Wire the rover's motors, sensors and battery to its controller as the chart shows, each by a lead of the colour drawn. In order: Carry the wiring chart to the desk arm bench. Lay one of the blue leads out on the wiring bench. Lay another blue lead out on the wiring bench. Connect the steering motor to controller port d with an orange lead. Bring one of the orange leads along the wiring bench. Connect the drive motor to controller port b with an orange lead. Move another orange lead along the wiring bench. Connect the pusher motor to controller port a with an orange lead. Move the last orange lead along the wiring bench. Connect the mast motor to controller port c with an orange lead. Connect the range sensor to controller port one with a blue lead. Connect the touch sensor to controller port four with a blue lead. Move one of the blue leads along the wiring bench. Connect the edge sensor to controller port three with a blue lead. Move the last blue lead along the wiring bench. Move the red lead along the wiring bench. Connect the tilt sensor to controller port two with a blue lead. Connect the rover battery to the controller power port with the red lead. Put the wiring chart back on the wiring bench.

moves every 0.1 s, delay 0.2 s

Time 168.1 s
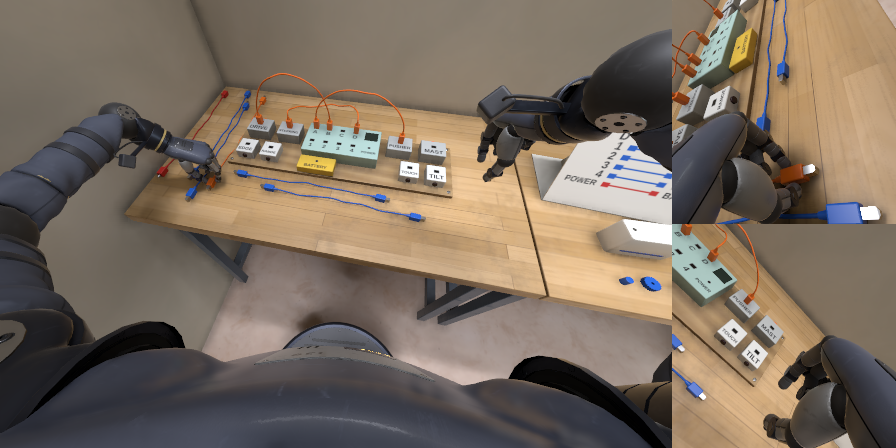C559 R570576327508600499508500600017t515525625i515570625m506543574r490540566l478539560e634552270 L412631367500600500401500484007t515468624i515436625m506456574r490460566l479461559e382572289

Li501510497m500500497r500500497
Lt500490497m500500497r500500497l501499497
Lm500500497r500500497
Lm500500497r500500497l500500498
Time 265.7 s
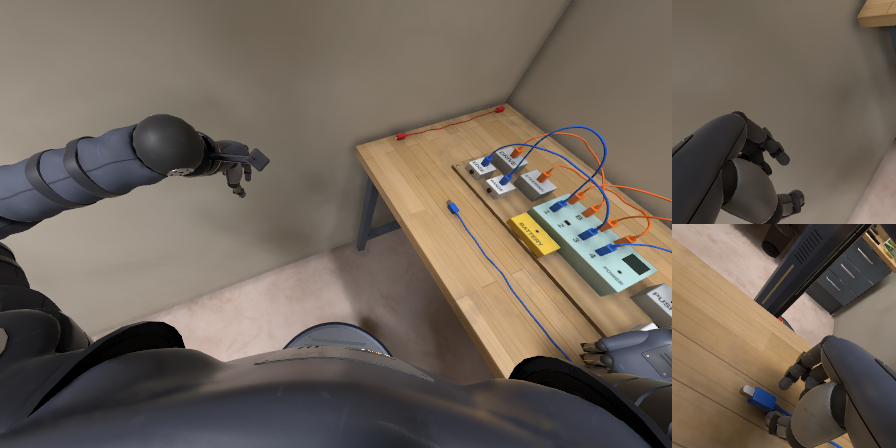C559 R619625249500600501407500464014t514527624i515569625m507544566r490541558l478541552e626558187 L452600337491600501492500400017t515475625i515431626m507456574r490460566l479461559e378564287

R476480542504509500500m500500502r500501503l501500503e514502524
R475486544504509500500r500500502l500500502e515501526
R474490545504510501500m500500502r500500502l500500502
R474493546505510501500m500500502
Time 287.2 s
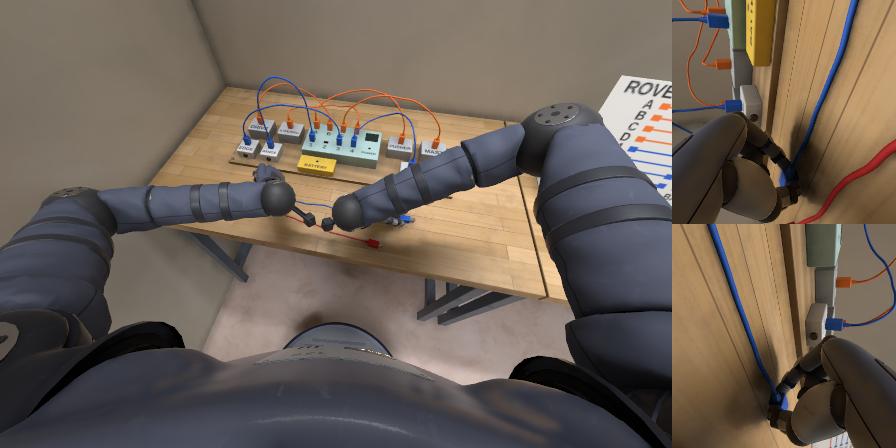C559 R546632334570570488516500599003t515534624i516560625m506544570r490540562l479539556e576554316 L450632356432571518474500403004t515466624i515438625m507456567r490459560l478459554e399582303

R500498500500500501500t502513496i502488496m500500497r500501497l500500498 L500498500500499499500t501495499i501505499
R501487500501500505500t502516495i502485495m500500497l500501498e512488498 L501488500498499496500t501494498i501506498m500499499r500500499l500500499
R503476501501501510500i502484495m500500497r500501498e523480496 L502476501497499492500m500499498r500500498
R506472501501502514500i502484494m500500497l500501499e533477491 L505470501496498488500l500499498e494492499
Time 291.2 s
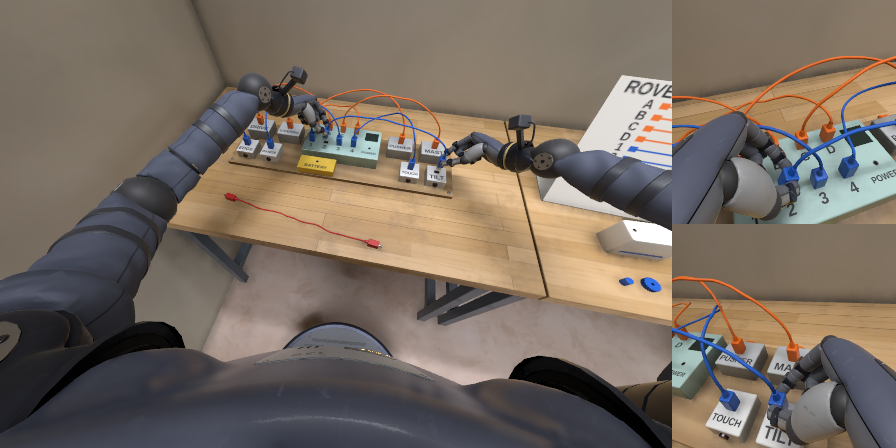C559 R576613368431571515521500598003t515534624i516560625m507545562r490543556l478542551e635556267 L495610396556582488479500402004t515465624i516439626m507455563r489457556l478458551e418585313

R500505499503502502500 L500502498500495487500
L499503498499496490500t501491498i501509497m500501501
R500500500501500501500 Lt501489497i501511496
Lt502488496i502513496
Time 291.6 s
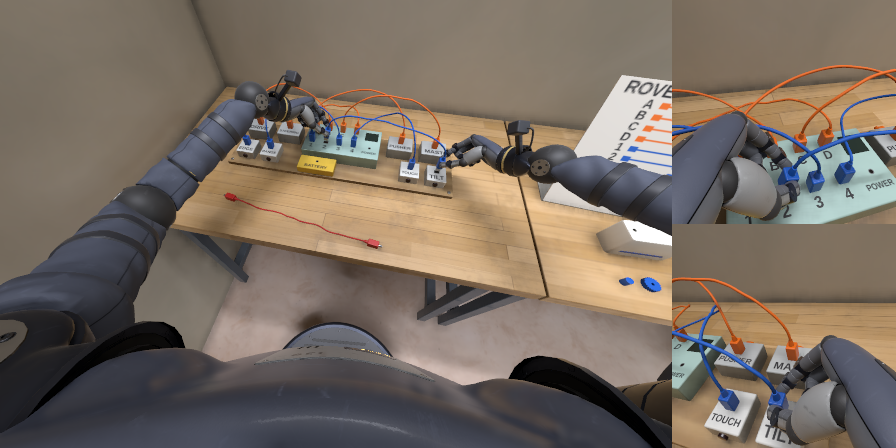C559 R576614368430570518522498597003t515534624i516560625m507545562r490543556l478542551e635557266 L496610396565575491484502401004t515465624i516439626m507455563r489457557l478458551e417588310

R501501500 Lt502486495i503514495m500499499
Lt502484495i503515495
Lt502483494i502517494r500499499l500500499
hold
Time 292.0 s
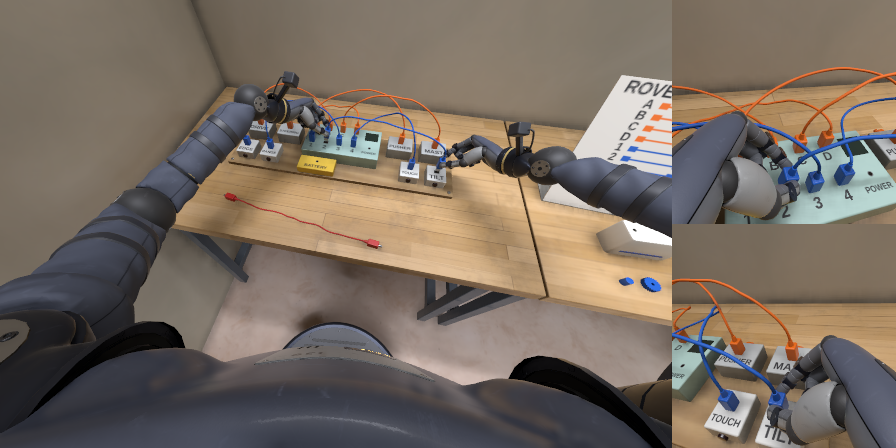C559 R576614368430569518522498597003t515534624i516560625m507545562r490543556l478542551e635557266 L496610396566574491484502401003t515465624i516439625m507455563r489457557l478458551e416589309

hold
Li503517494
hold
hold
R500500499500501500500 L500502499
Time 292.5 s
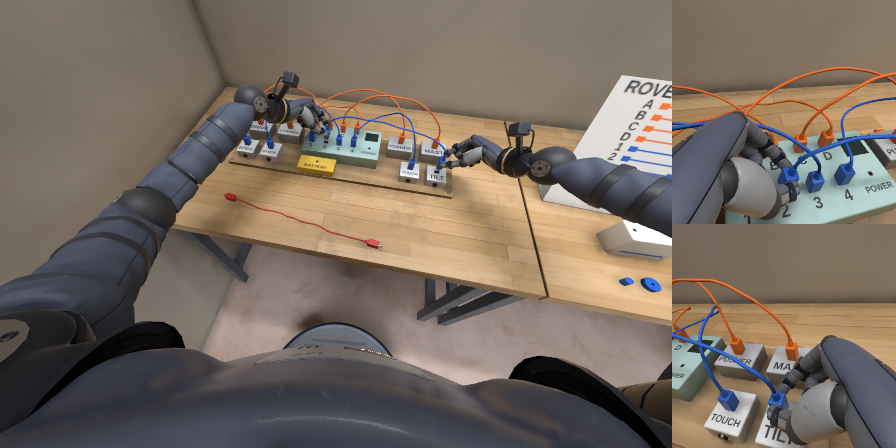C559 R576614368430569518522498597003t515534624i516560625m507545562r490543556l478542551e635557266 L496611396566574491484502401003t515464624i515439625m507455562r489456556l478458551e416589309

R500501499 L501504499
R500503500 L500506499499499499500
R500506500 L500507499
R500506500 L500509499
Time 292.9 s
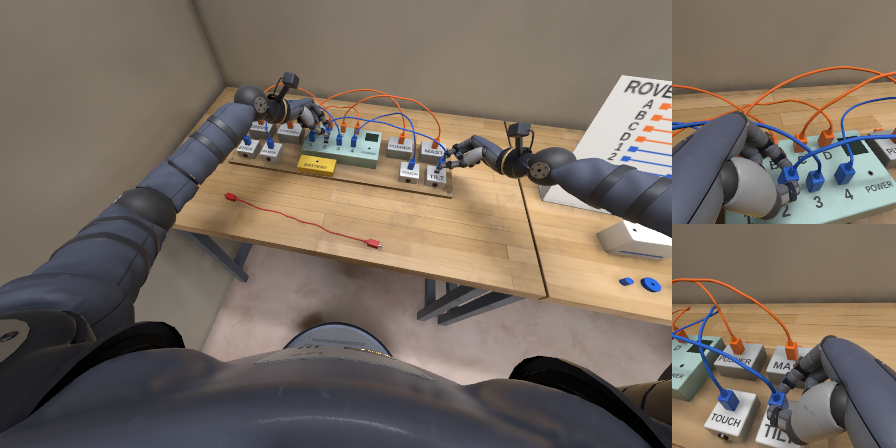C559 R576614368430569518523497597003t515534624i516560625m507545562r490543556l478542551e636557266 L496611396566574491484502401003t515464624i516439625m507455562r489456556l478458551e416590309

R500506500 L500510499
R500505500 L500509499
R500504500499500500500
hold
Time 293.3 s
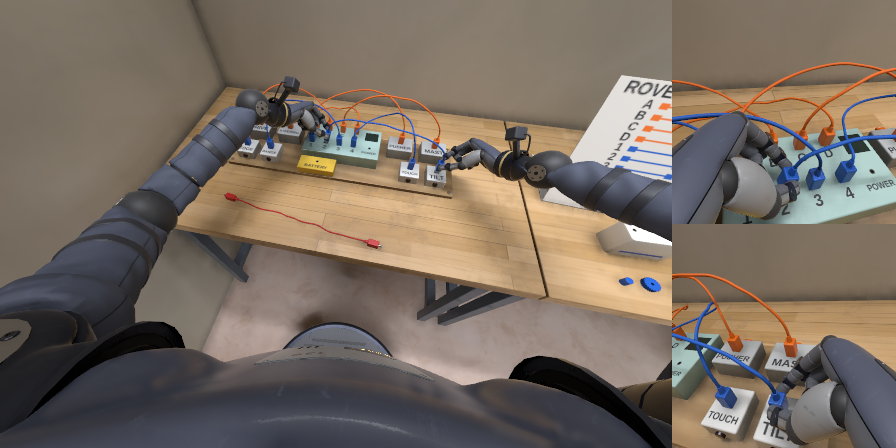C559 R576616368430569519523497597003t516534624i516560625m507545562r490543556l478542551e635558267 L496613396567574491485502401003t515464624i516439625m507455562r489456556l478458550e417591309

hold
hold
L499506500499500501500
L499506500500500507500t502485495i503516495
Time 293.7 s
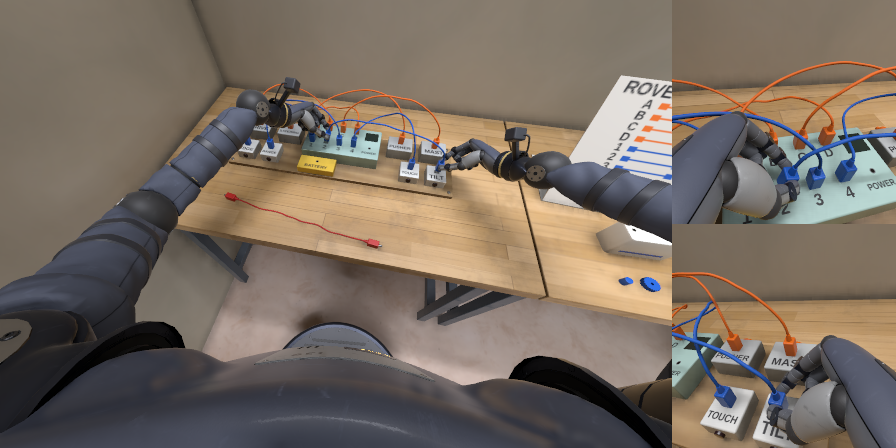C559 R576616368430569519523498597003t516534624i516560625m507545562r490543556l478542551e635558267 L496613396567574491485502401003t515464624i516439625m507455562r489456556l478458550e417591309

L500505500501500513500t501486495i502515495
L500504500501500516500t501487496i501514496
L499503500501499516500
L499503500502499517500i502513496
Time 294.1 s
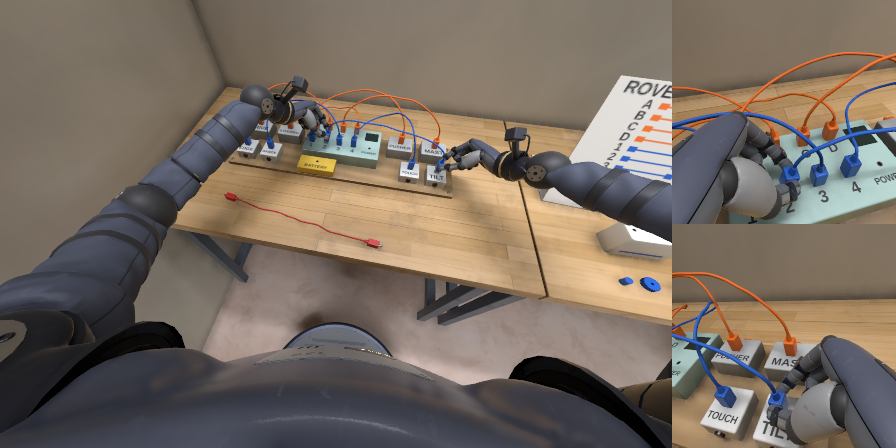C559 R576616368430569519523498597003t516534624i516560625m507545562r490543556l478542551e635558267 L496613396556582493484502401003t515465624i516439626m507455562r489456556l478458550e417588311

L498503500502499517500
L499502500501500511500e503490506
hold
hold
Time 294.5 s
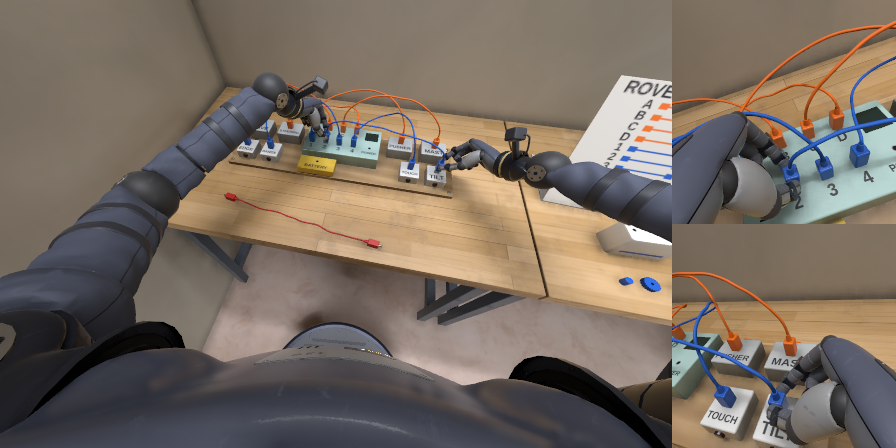C559 R576616368430569519523498597003t516534624i516560625m507545562r490543556l478542551e635558267 L495613396535594496484502401003t516465624i516439626m507455562r490456556l478458550e420582315

hold
hold
R499506499 L497507500
R499510499t502525490i505476490m500499501r500500501l500500501 L497510500t502479492i504521491m500501501r500501501l501500501
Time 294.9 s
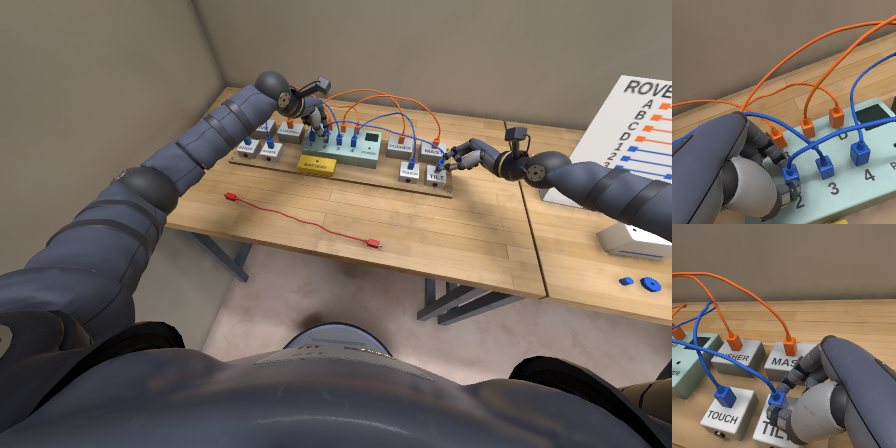C559 R576616368430569518523498597003t516534624i516560625m507545562r490543556l478542551e635558267 L495613396535594496484501401003t516465624i516439626m507455562r490456556l478458550e420582315

R499513499t503533484i507468483 L496513500t503468485i506532484
R499514499t503533484i507467483 L497514500t504465482i506535481
R500516499t503533484r500500499l501500500 L498517500r500500499
R500518499m500501499 L499519500
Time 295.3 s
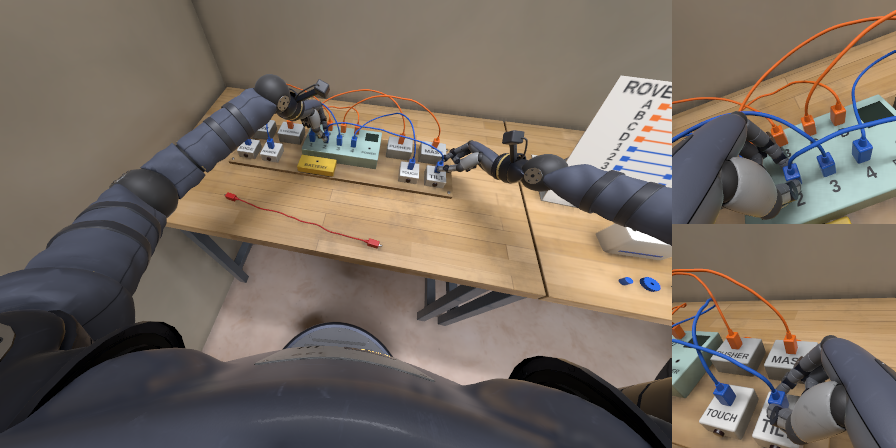C559 R576618369430569519523497597002t517535624i516560625m507545563r490543556l478542551e635559268 L494615396535594497484502401001t517464624i517440625m507456563r490457557l478459551e420583315

R499515500 L498518500
hold
L499515500498499501500
hold
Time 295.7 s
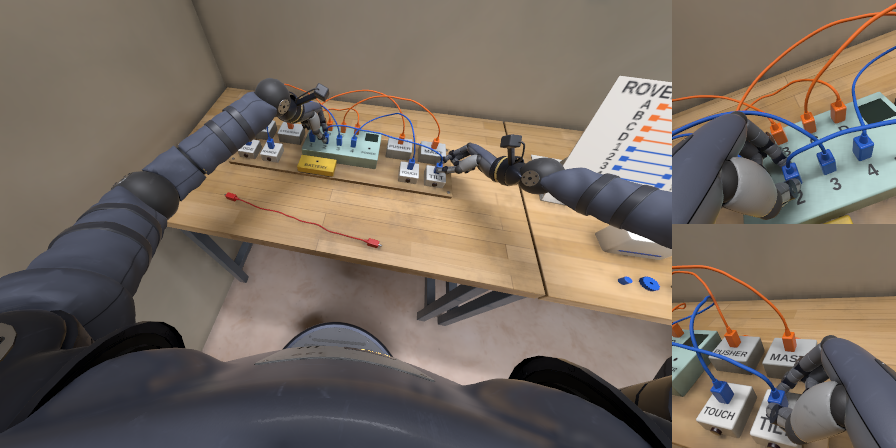C558 R576619369430568520524496597002t517536624i516560625m507545562r490543556l478542551e635560268 L494616397535594497484503401001t517463624i516439625m507456563r490457556l478459551e420584315

hold
R499506499499500500500t502530486i506469485 L500507500499500500500t503469485i506532484m499499499
R499500499t501521492i504478491 L500501499t502472488i505529487
R499499500500500500500t500507498i501492498 L500500499t501480492i503521491m500500502r500501502l500500501
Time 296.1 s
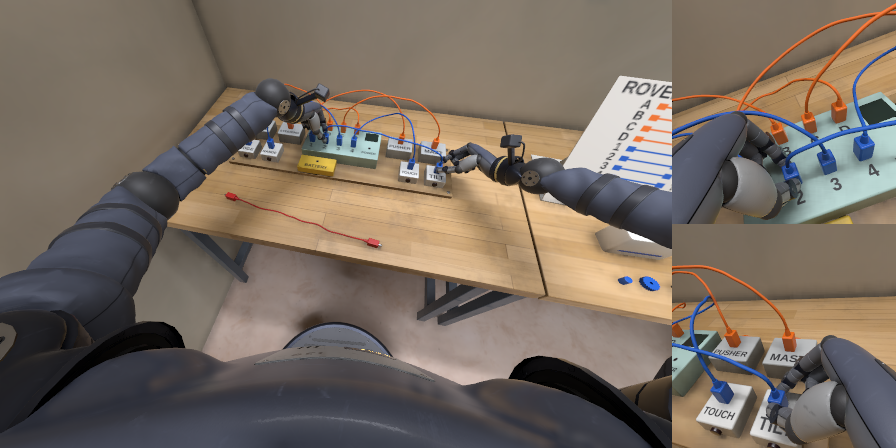C558 R576619369430568520524496597002t517536624i516560625m507546562r490543556l478542551e635560268 L494616397535594498485503401001t517463624i516439625m507456563r490457556l478459551e420584315

Rt500499500i499500500 L500500499500500500500t500496498i501506497m500502507r500501504l501502505
R498498500500500500500t499498500i497502500 Lt500508500i500496499m500501510r500502508
Rt500497499i499502499 Lt500510501i500495500r500502507l501502506
R500500500t501496500i499503499 Lt500510501i500496500m500500505r500501506
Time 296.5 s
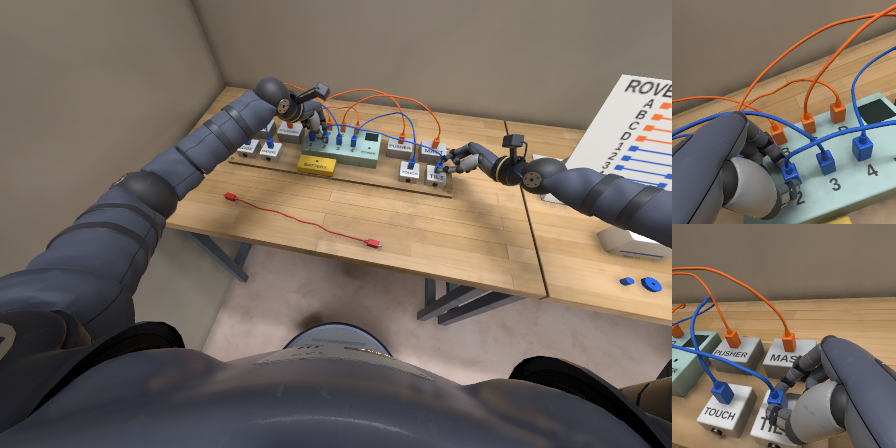C559 R576618368430568520524496597005t517534624i517562626m507546562r490543556l478542551e635559266 L494616395535594498484503401002t515464624i515437625m506457567r490458559l479460554e419584314

Rt499495500i498504499m500499505r500498504l501498502 Lt499504500m500500502r500500504
Ri499504500m500499506r500499504l500499502 Lr500500504l500500501
Ri499501500m500500506r500498507l500498505 Lt500499500m500500501r500499504
Rt499498501m499501504l500500504 Li500501500r500499504
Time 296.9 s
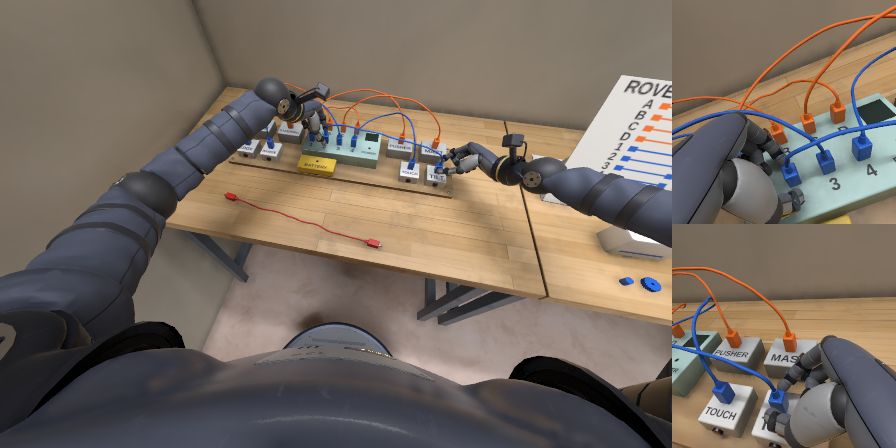C559 R576618368430568520524496597011t517529624i515566625m507545565r490542558l479541552e635559267 L494615395535594498485504401014t515474624i515433625m506457574r490461565l479461559e419584314

Rm500500502r500500503l500499502 L500503501
Rm500500502r500500502l500500502 Lr500498502
Rt499500500m500500502r500500502
Rm500500502 L500502501
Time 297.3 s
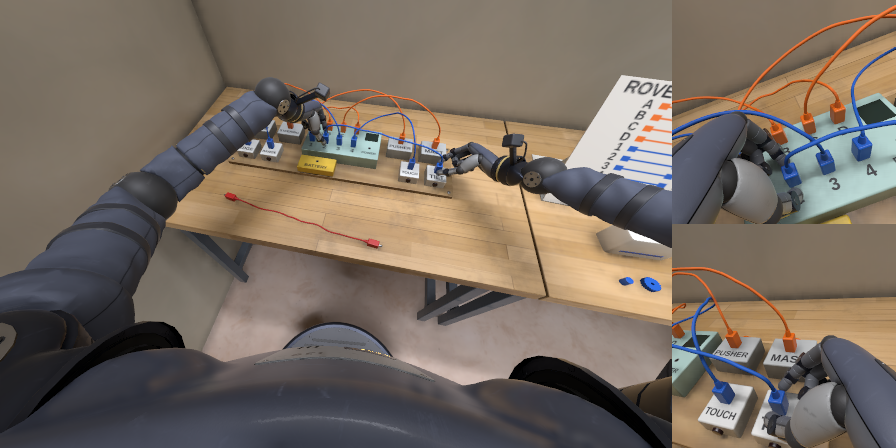C559 R576618368430568520524496597014t516527625i515567625m507545570r490541564l478540557e635559267 L494615395535594498485504401013t515473624i515433625m507457574r490460567l479461559e419584314

Rm500500502r500500501l501500501
Rr500500501l501500501 Lr500499501
R500501501m500500502
Rl500499501
Rm500499501
hold
Lr499499501
hold
Re500505498
Re500511496 Lr500500501
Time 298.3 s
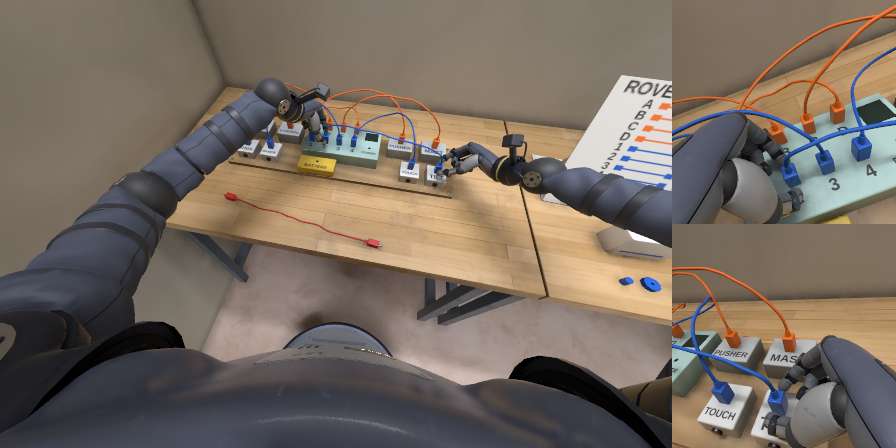C559 R576619368430568520524496597013t515527625i515566625m507543574r490540566l478539559e635559267 L494615395535594498485504401013t515473624i515434625m507457574r490459566l479461559e419584314

Re500514494
Re500513494
Re499514495
Re499514494
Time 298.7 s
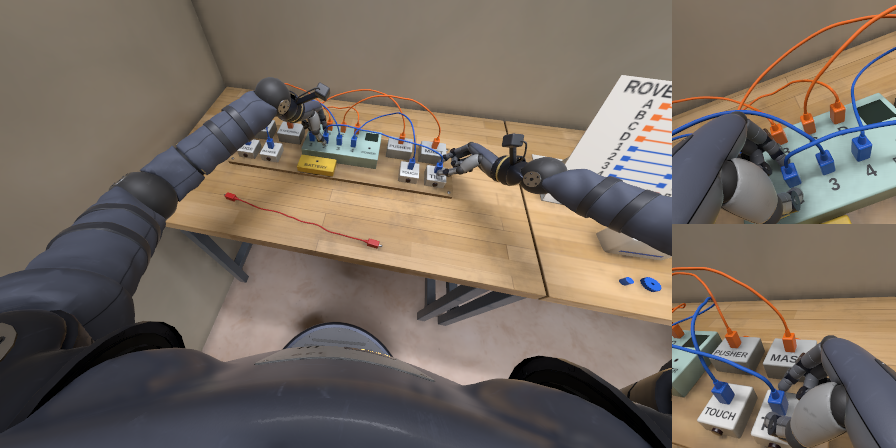C559 R576619368430568520524496597013t515527625i515566625m507543574r490540566l478539559e635563265 L494615395535594498485504401013t515473624i515434625m507457574r490460566l479461559e419584314

Re498515495
R504499499503500499500t500497500i500503501e500513491 L498501501499500499500t500503500i500497500
R514493494510500498500e505505481 L494496502499500497500r500499500
R519489487514500496500t500498500i500502500e509496474 L490492502498500495500
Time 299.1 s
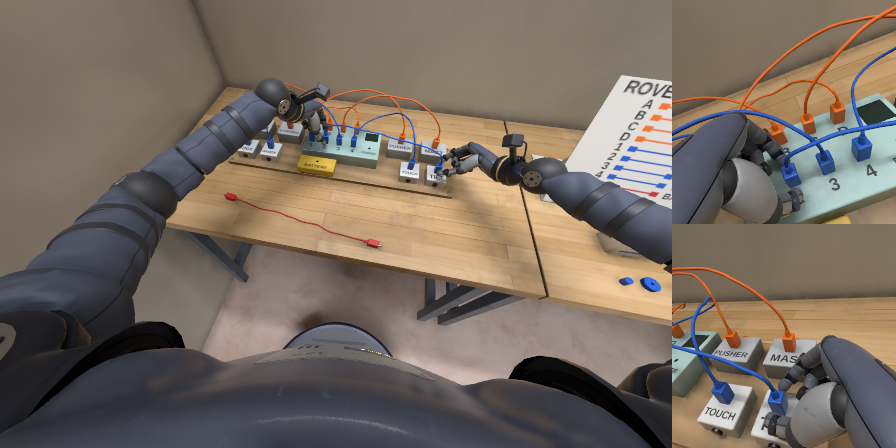C559 R576619368430568520524496597013t515527625i515566625m507543574r490540566l478539559e635569263 L494615395535594498485504401013t515473624i515433625m507457574r490460566l479461559e419584314

R512491479513501494500e509495471 L485492499498500492500
R502494473510500494500e506502469 L483493495498500490500
R495494470503500490500e505502470 L485495488499500493500r500501500
R492494470497502485500e504498477 L491497481500501499500
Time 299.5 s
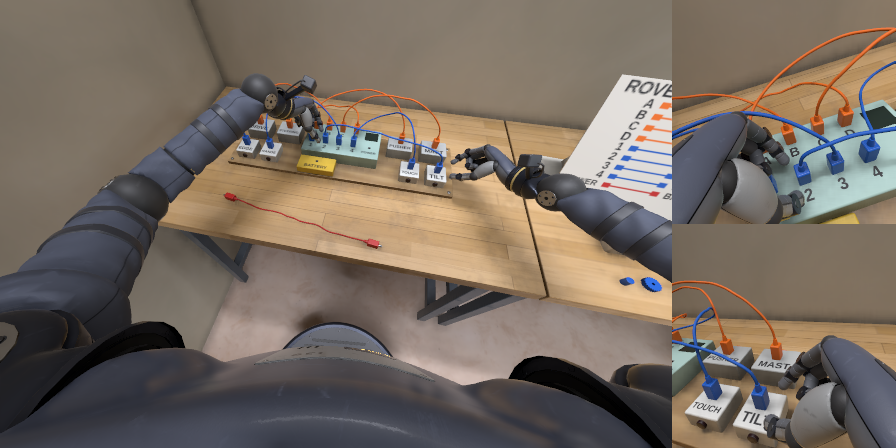C559 R582615361435568533523477594017t515524625i515569625m507543574r490540566l478539559e637569252 L490612395543590496485503401017t515476624i516431625m506457575r490459566l479461559e415584312

R491493474495504483500e503495487 L495497475501501504500
R489494477493504483500 L495496472502501508500
R485495481492504483500 L494496469502501510500
R482495485492503483500 L494496467502502511500
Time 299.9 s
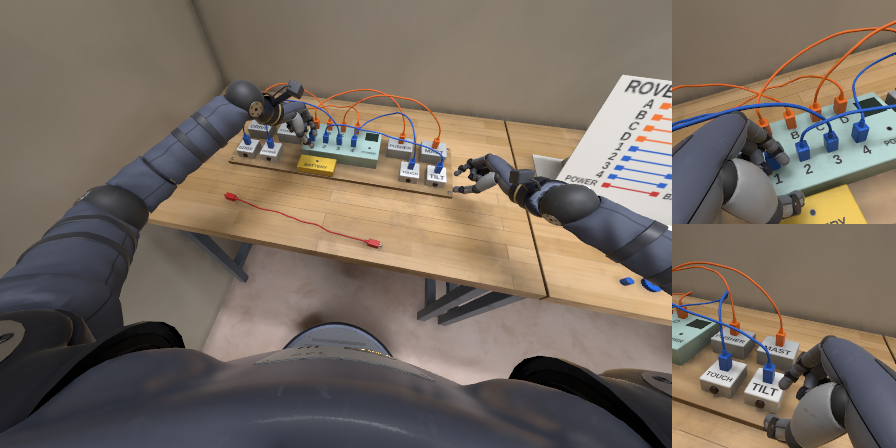C559 R580613349452582532522475594017t515524625i515569625m507543574r490540566l478539559e639569243 L486611386542591496484503401017t515476624i516431625m506457575r490460566l479461559e407585307

R478496487492503483500 L494497468502502512500
R475497488492503483500 L492497470502502513500e488490496
R473497489492503483500 L488497473503502514500
R471497489491503483500 L485497477503502514500
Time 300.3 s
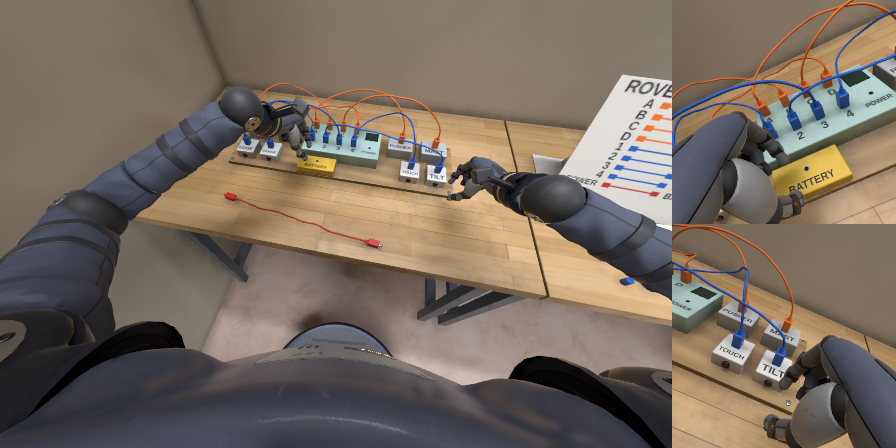C559 R572611342476594524521481596017t515524625i515569625m507543574r490540566l478539559e637573248 L483609372526596499482504402017t515476624i516431625m506457575r490460566l479461559e401583304

R469498488491503483500 L483498480503503514500
R468498488491503482500 L480498483503503515500
R472498490493503485500 L482499487502502513500
R477499492494502488500 L484499491502501510500
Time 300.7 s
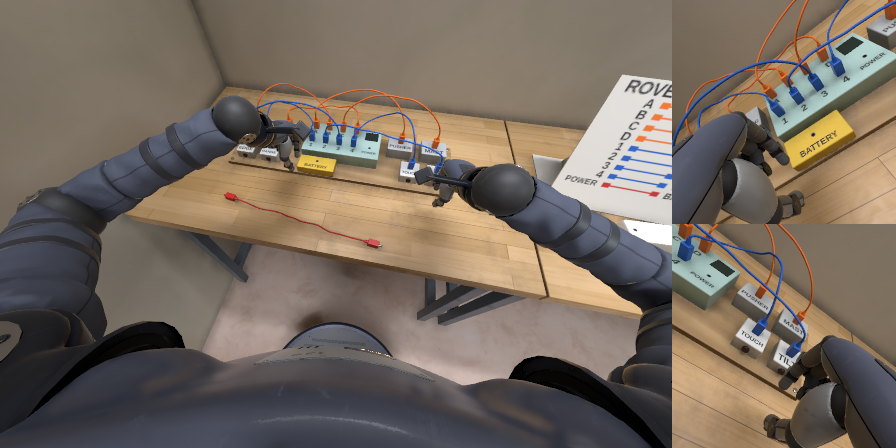C559 R561610336501599513523487597017t515524625i515569625m507543574r490540566l478539559e627585267 L475608362505600504477505403017t515476624i516431625m506457575r490460566l479461559e396579302

R478500493494501490500e476492536 L486500493502501509500
R478500493495501491500e485460543 L486500494502501509500
R480500492495502490500e487436547 L484500494502502510500
R482500492495502490500e478431544 L481500494502502511500
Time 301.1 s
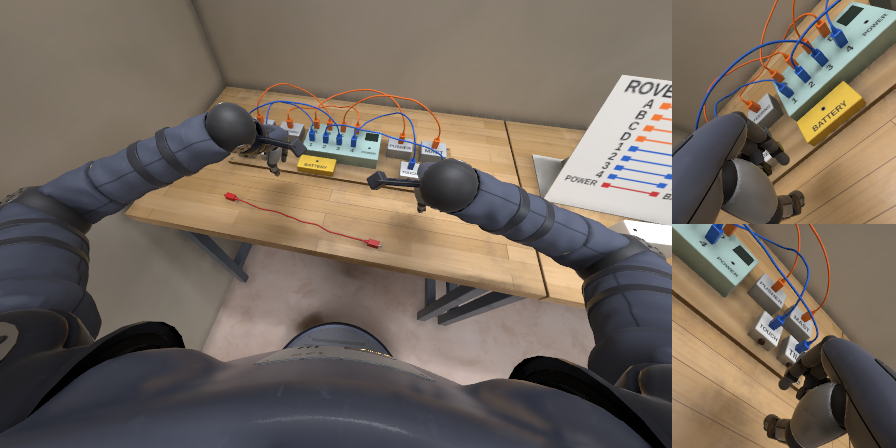C559 R551609332519598504524491597017t515524625i515569625m507543574r490540566l478539559e613588285 L467608359490599508475505403017t515476624i516431625m506457575r490460566l479461559e393576300

R482500491495502490500e469438538 L480500494502501511500
R479502489494503489500e455445535 L476501493503502513500
R474503488493503487500e443452532 L471502493504502516500e493496493
R471505487493503485500e435461526 L467505493504502518500e488493489
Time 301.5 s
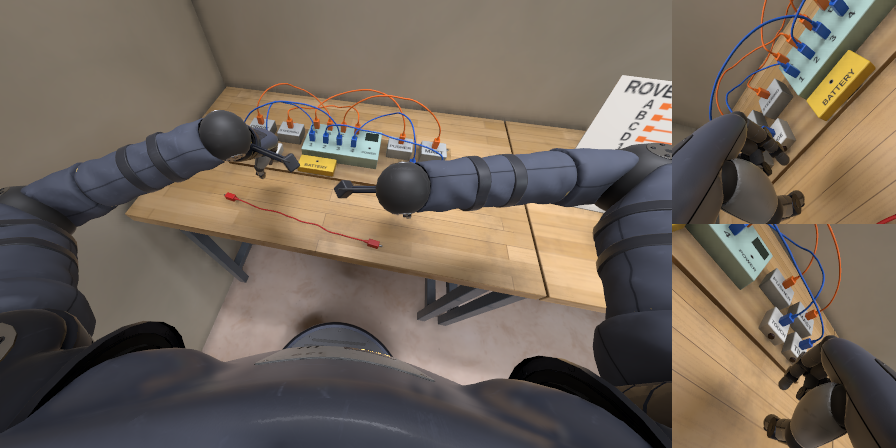C559 R544610328534594497526494596017t515524625i515569625m507543574r490540566l478539559e604560304 L458608356474596512472504404017t515476624i516431625m506457575r490460566l479461559e390574298

R471507486493503485500e433472519 L466509492504503518500
R472511485493503485500e432483512 L467514492504503518500
R473516485493503485500e436494507 L469520492504502518500
R477519488493503488500e445504502 L474523494504502515500
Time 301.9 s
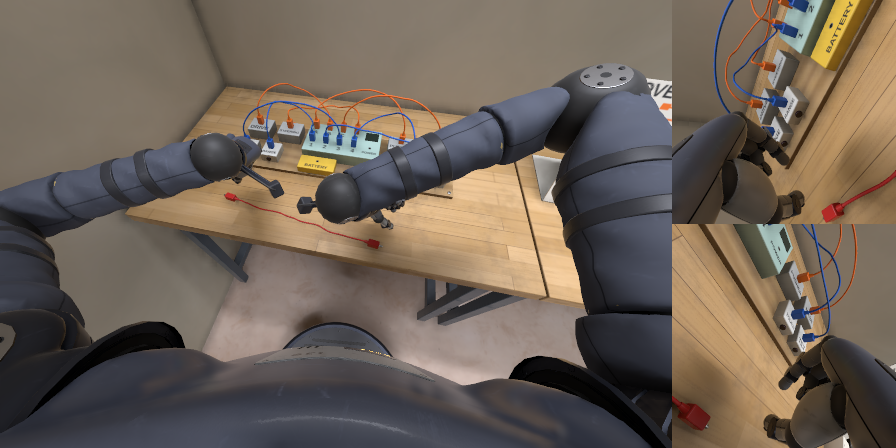C559 R533612322554583486529497596017t515524625i515569625m507543574r490540566l478539559e577543315 L443611353450585519467502406017t515476624i516431625m506457575r490460566l479461559e384571293

R482520492495502491500e458510499 L481524496503502512500
R490514495497501495500e477509499 L490517497502501507500
R497505498 L497506499
R500501500500500500500
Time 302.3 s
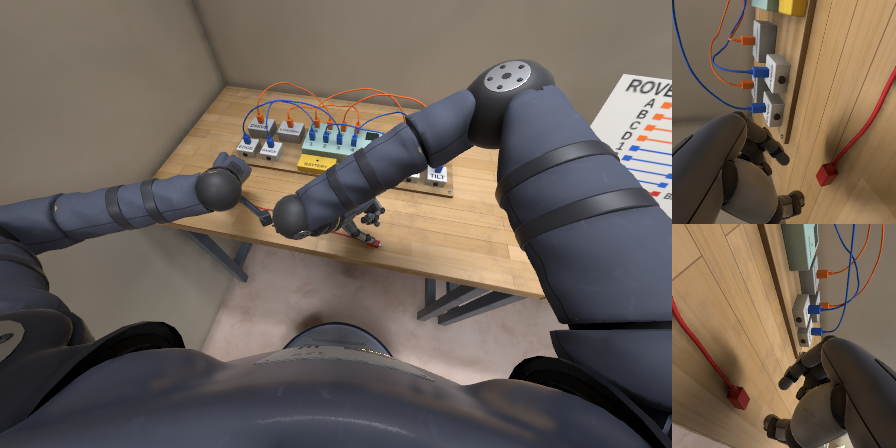C559 R524619317567571478532499595017t515524625i515569625m507543574r490540566l478539559e553543317 L432619351435571525464500407017t515476624i516431625m506457575r490460566l479461559e381572287

hold
hold
hold
hold
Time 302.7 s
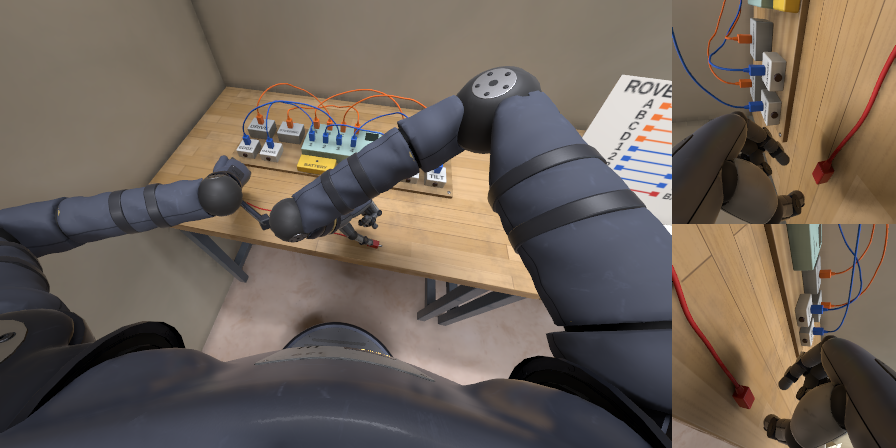C559 R523620317567571477533500594017t515524625i515569625m507543574r490540566l478539559e550545317 L432620351434571525464500407017t515476624i516431625m506457575r490460566l479461559e380573287

R501499499 L501499500
L501499500
hold
hold
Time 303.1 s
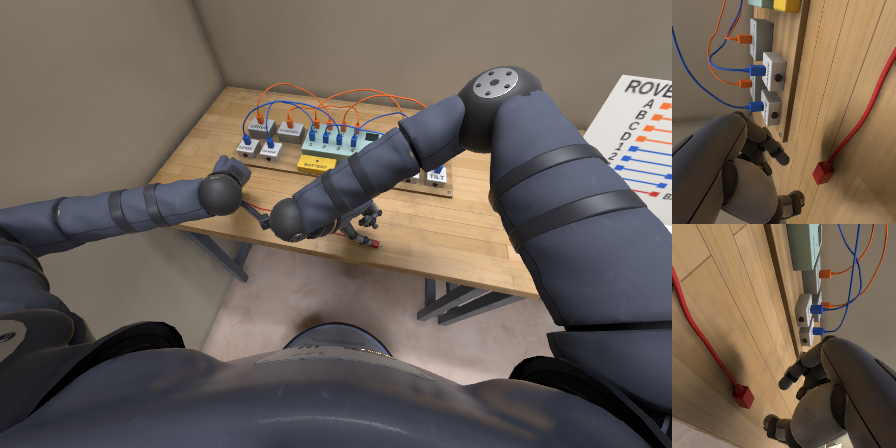C559 R523620317567571477533500594017t515524625i515569625m507543574r490540566l478539559e551545317 L432620351434571525464500407017t515476624i516431625m506457575r490460566l479461559e381573287

R500512500t500502500i500499500 L500513500t500496500i499504500
R500525500t501506499i501495499r500500499e500523500 L499525500500500501500e501505500
R500527500499500500500t500503500i500497500r500499500e501528500 L498527500t500498500i500501500e503509499
R501522500t500503500i500498500r500499500e500523499 L499522500t500494499i501505499m500500498r500500498l500499499
R500513499t500506499i500495499m500500498r500500498l501501498e499513499 L500513499t500498500i500502500m500500499r500500499l500499500
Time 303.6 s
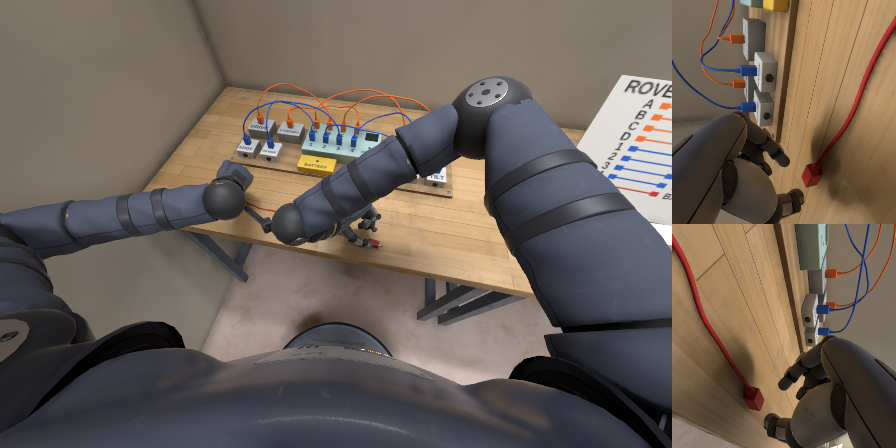C559 R523625317567571477533500594014t515526624i515567625m507543574r490540566l478539559e550549317 L432626351434571525464500407013t515473624i515433625m507457575r490460566l479461559e381575287

Rt500501500i500499500m499500500r500501500l501500500 Lt500495499i500506499m500500499r500500499l500500499
Rt500498500 Lt500502501i500498501m500500501r500500501l500500501
Rt500501501i500499501r500500501l500500501 L500500500t500498501i500502501
Rt500503500i500497500m500500501 Lt500497501i500503501
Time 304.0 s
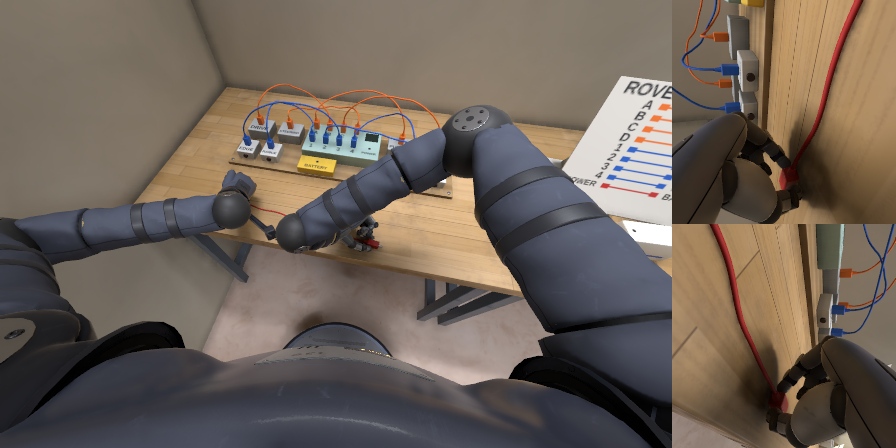C559 R523632317567570476533501594007t515532624i516563625m506543573r490540565l479539558e550556317 L431632351434570525464500407008t515469624i515437625m507457573r490460565l478461559e382578286

Rt500505500i500496500 Lt500495500i500505500
Rt500505500i500495500 Lt500493500i501507500
Rt499500500i500499500 Lt501496499i501505499
Rt500504499i500496499m500500499 Lt501492497i502509497m500500498r500500498l501500499
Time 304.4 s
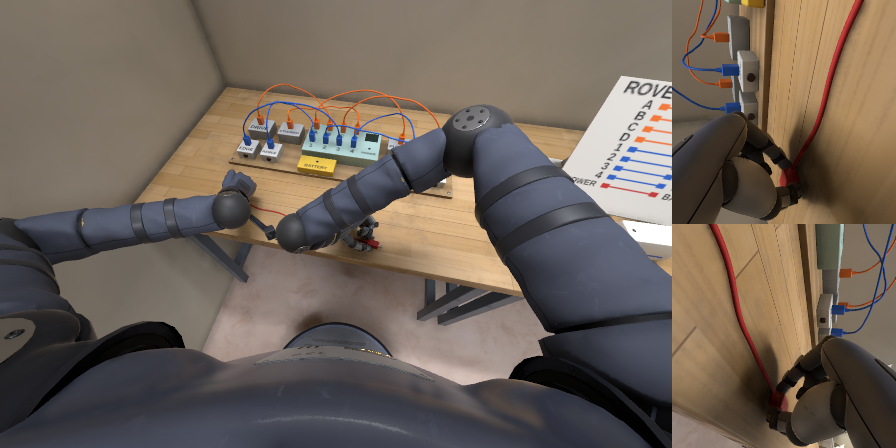C559 R523632317567571476533501594005t515533624i516562626m506543574r490540566l479539559e550556317 L432632351434570525464500407004t515467625i515439626m507457574r490460566l478461559e382578286

Rt501508497i501492497m500500497r500500497l500500498 Lt501488495i502513495m500500497r500500497l501500497
Rt501511496i501489496l501500497 Li502512496m500500497r500500497
Ri502490496m500500497r500500497 Lt501488496m500500497r500500497l501500497
Rt501512497i502490497m500500497r500500497l501501497 Lt501489497m500500497r500500497
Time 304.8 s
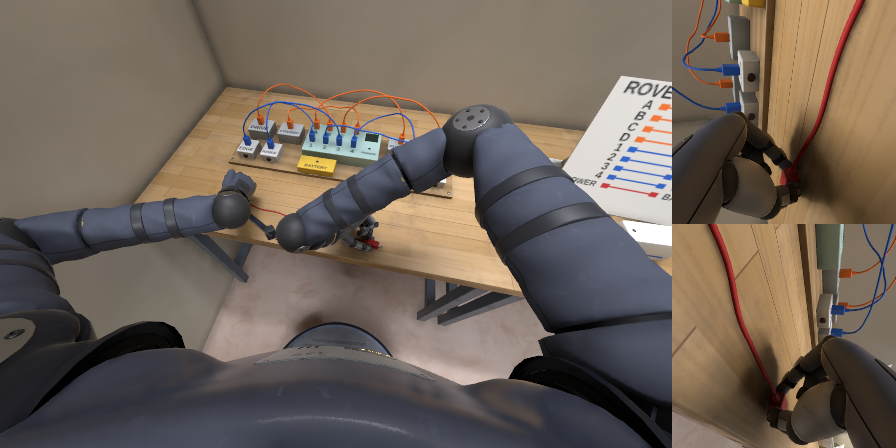C559 R523632317567571476533501594004t515534624i515561625m506543573r490540565l479539559e550556317 L431632351434570525464500407003t515466624i516440626m507457572r490460565l479461558e382578286

Rm500500497r500500497 Lt501490498i501510497m500500497r500500497l500500498
Rm500500497r500500497l500500498 Lt501489497i501511496m500500497r500500497l500500498
Rt501511497i501489497m500500497r500500497l500500498 Lt501490497i501510497m500500497l500500498
R501498500501500501500t501513496i501487496m500500497l500500498 L500498500499500499500t501491497i501509497m500500497r500499497l500499498
